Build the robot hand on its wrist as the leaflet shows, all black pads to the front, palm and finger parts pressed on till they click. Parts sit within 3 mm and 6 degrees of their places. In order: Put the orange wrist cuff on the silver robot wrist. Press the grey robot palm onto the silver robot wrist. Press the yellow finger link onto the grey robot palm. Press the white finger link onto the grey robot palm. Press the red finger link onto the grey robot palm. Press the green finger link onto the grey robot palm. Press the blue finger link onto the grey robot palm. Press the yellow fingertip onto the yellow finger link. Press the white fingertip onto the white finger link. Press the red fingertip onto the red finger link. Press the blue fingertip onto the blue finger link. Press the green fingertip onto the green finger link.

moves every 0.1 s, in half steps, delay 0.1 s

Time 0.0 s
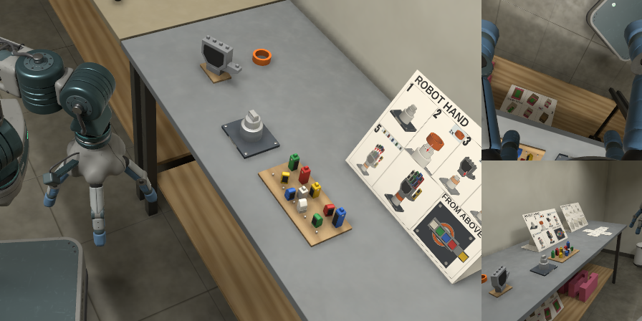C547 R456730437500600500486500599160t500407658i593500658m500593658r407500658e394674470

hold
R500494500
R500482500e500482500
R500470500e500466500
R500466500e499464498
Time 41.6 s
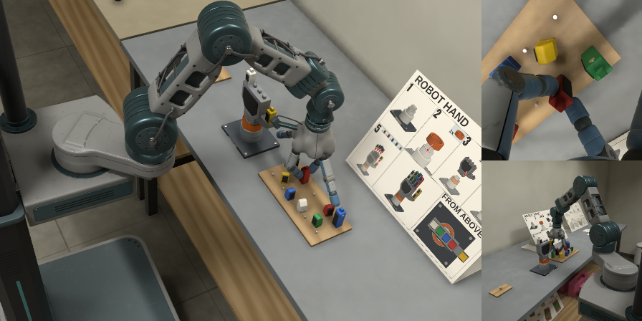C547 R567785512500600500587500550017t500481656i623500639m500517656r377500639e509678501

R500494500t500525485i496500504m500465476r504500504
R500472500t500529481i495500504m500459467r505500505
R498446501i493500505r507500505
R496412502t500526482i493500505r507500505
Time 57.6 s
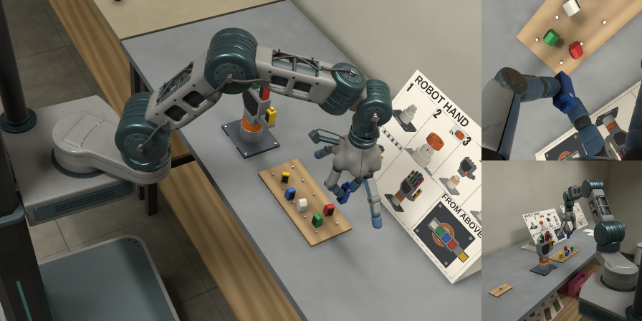C547 R583759480501600500587499550014t500485656i610500649m500517657r389500648e512681486

R440392541500500496500i493500504m500457465r507500504
R425416551501500497500i494500503r508500504
R411438559503500496500i494500503
R408452570503500494500r505500503
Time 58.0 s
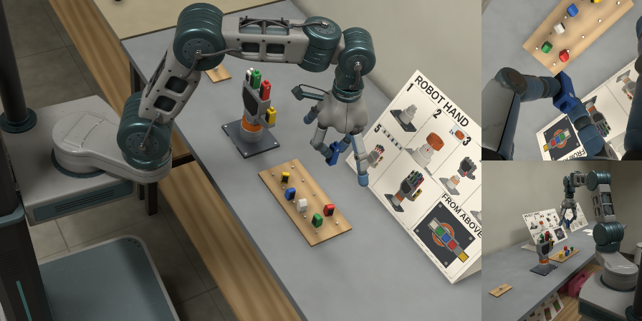C547 R569735490506600500587495549014t500485656i602500654m500517657r399500654e490670490

R409456580502500492500
R411458593502500492500e404492506
R415458600504498491500e414500501
R430456606509498491500
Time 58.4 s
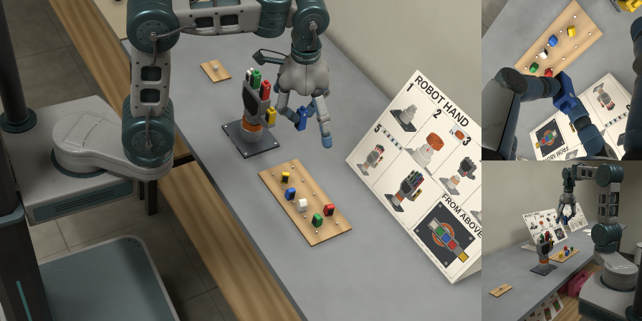C547 R552727504512599502586489549014t500485656i598500655m500517657r402500656e473667492

R447458617511500492500
R461466623509500500500
R470478625505498509500
R476514617495498521500
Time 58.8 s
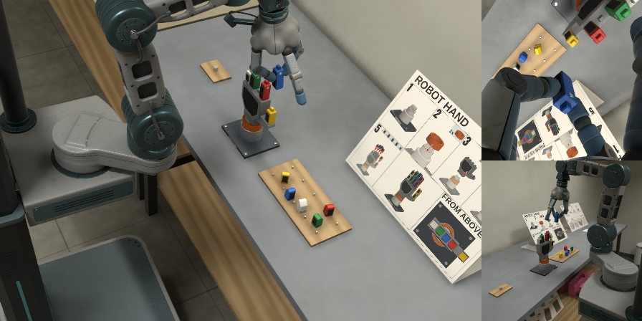C547 R540718527518598508585481548014t500485656i598500655m500517657r402500656e464668494

R478552598487500527500
R486580559490500519500
R493588520
R496576497
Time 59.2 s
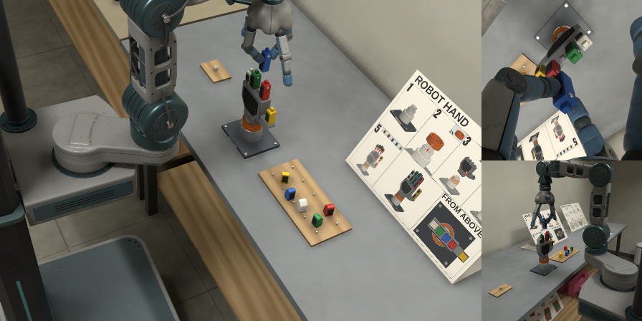C547 R535727547503600501587497549014t500485656i598500655m500517657r402500656e474667504

R499558498
R501532502t500527482i499500500m500457464
hold
hold
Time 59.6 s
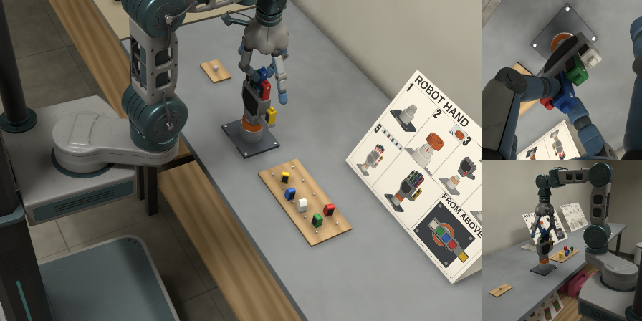C547 R535740547503600502587497549014t500484656i598500656m500517657r402500656e475667503

hold
hold
R501504502
R501508506
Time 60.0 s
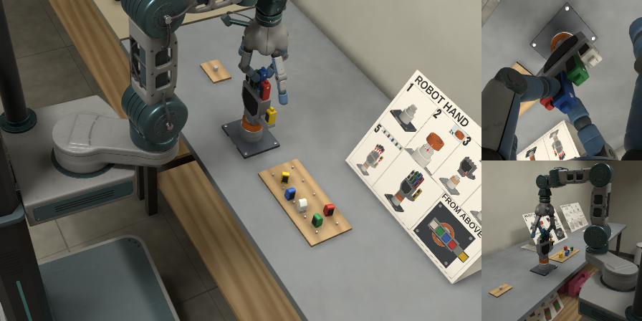C547 R535739547503600502587496549014t500484656i597500656m500517657r402500656e475667503

R501510506
R499512503
R496514497504500498500
R495516496506500494500
